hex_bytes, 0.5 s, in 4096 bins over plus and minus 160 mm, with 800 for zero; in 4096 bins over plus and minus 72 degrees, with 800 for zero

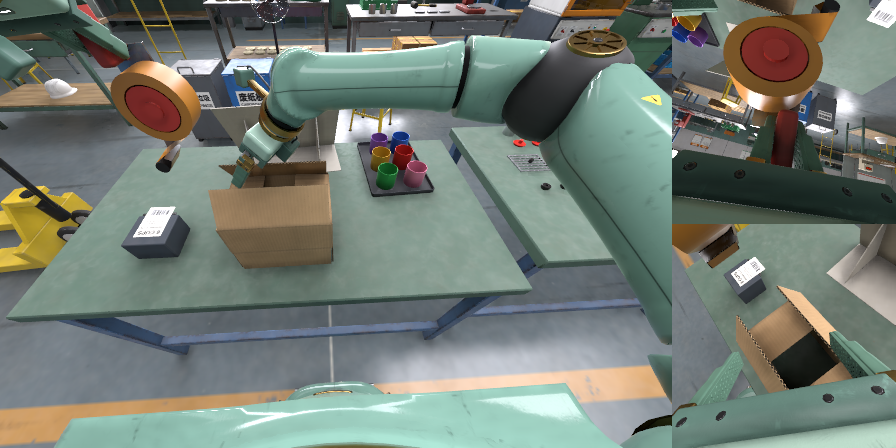R -165 288 385, -56 79 23, 38 0 93, 110. L -328 98 395, 1 67 75, -99 8 -6, 22. Base. Head -3 52. Camera 1359, 0 79 62, 100 0 0

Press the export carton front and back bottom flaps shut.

8EF7CF8C68238067D8000800800800800800800FEF800800800800800
